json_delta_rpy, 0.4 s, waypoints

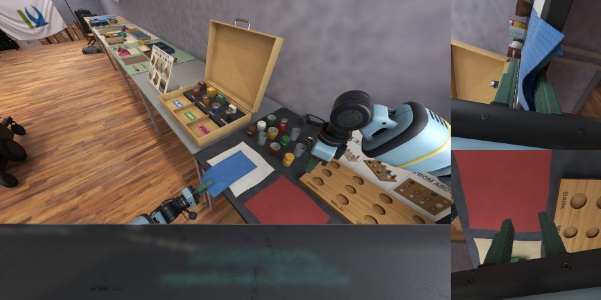R 379 -280 1035, 0 0 -100, 79 -62 0, 33. L 431 76 808, 63 -78 0, 0 0 -100, 22. Base. Head 0 49. Camera 91 0 1438, 66 0 -75, 0 -100 0

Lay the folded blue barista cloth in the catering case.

{"right": {"rotation": {"roll": 0.0, "pitch": 0.0, "yaw": 0.1}}, "left": {"position": {"x": -0.6, "y": 4.4, "z": 0.2}, "rotation": {"roll": 0.0, "pitch": 0.5, "yaw": 0.0}, "grip": 0.14}, "base": {"forward": 0.0, "left": 0.2, "turn_left": 0.0}}
